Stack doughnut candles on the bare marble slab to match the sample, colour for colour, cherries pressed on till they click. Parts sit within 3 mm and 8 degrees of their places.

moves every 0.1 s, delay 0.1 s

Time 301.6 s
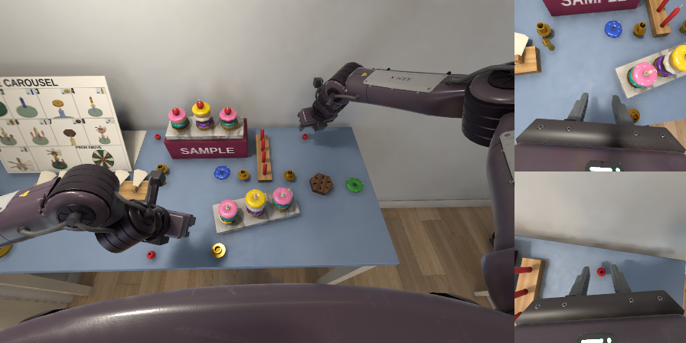C556 R545647398490591541597500525038e584549309 L452637306509591541598500479043e374568260 E498556

L495502497500502500500e502522476
L494502497501502500500e503523473
L495503495501503500500e506529470
L494503494500503500500e510529467
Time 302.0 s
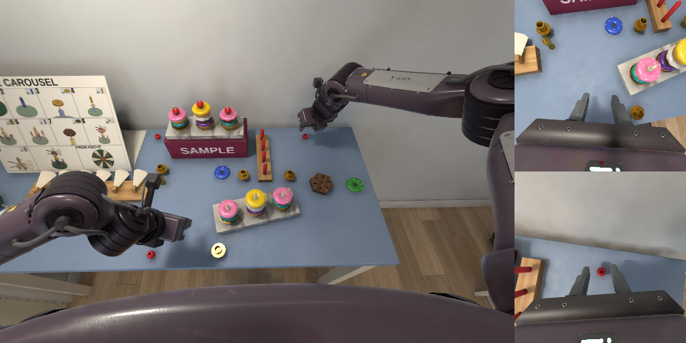C556 R545647398490591541597500525038e584549309 L450637305511591541597499475040e374578249 E498556

L492503495500503500500e510524468
L492503495500503501503e510518471
L492504494500502501500e509514474
L493503495501502500500e508510476
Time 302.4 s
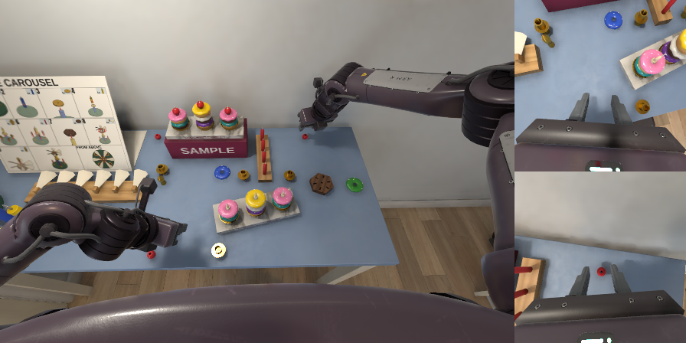C556 R545647398490591541597500525038e584549309 L447639303513591540595500470040e378588235 E498556

L493503495500503500497e506507478
L493503495500503500500e504501482
L493503494500503500500e502497483
L489506491500505500500e507500470
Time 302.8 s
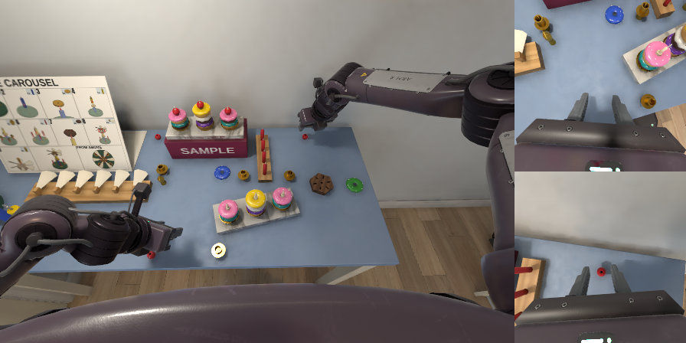C556 R545647398490591541597500525038e584549309 L443641301514591539594500466043e380590224 E498556

L482509486501507500500e518504453
L477512482501507500500e523501449
L477511482500505501500e523498457
L479509484e524500466
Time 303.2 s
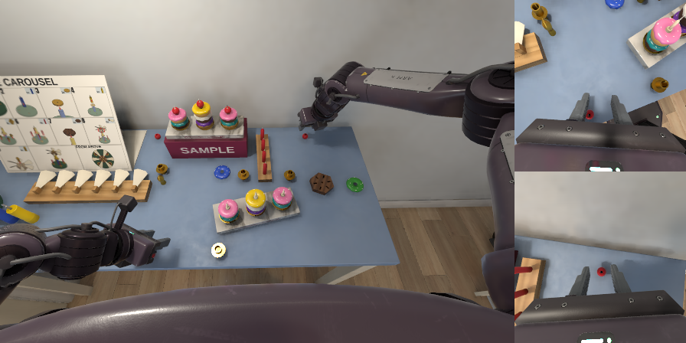C556 R545646398489591541597500525038e584549310 L435645295518591538591500458040e387589205 E498556

L483508487e520501474
L487507490500500500503e512499483
L492504493
L496502495
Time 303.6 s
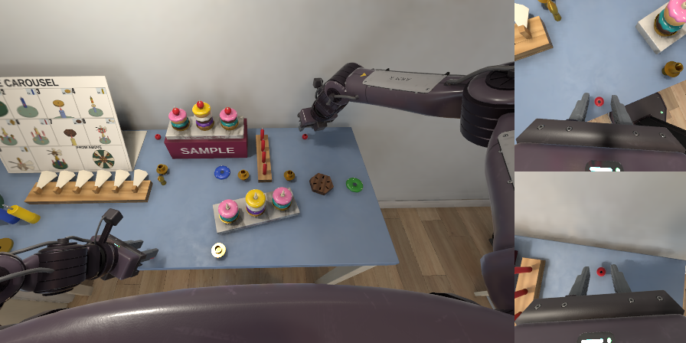C556 R545647398490591541597500525038e584549310 L428649291518591538590500457040e396589193 E498556

hold
L500500498500500501503
L501499499500500501497
L501499499
